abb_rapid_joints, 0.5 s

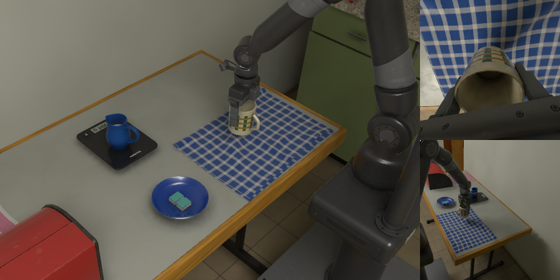R joints -7 17 14 125 -6 39 14, 458 148 119, -1 0 -100, 19 -98 -1, 81. Camera -289 1134 1077, 50 -57 -66, -72 -69 5
MoveAbsJ [-7.2,16.8,14.1,125.4,-5.9,38.6,14.2], vmax, fine, tool0;
g_MoveTo 81.4;

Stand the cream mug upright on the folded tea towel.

MoveAbsJ [-2.1,19.1,11.8,131.2,-6.9,30.7,6.6], vmax, fine, tool0;
g_MoveTo 74.7;
